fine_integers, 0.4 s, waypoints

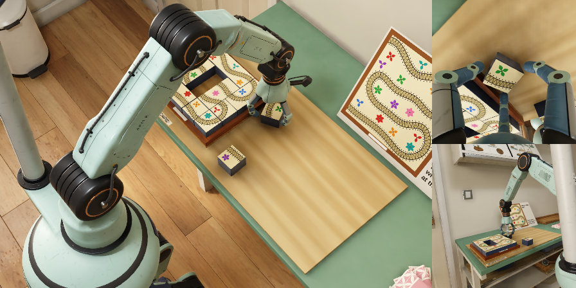R 520 15 50, 0 0 -100, -89 -46 0, 78, tips 0 -47 146, 41 23 146, -41 24 146. Base. Camera -105 -651 1345, 28 45 -85, 78 -62 -7
52029,1529,5042,26840,-16281,24,7790,0,-4701,14642,4058,2342,14631,-4066,2355,14629,0,0,0

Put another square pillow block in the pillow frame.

52034,1527,5043,26959,-16080,-55,5231,0,-3214,14650,2859,1627,14638,-2867,1640,14635,-48,31,3
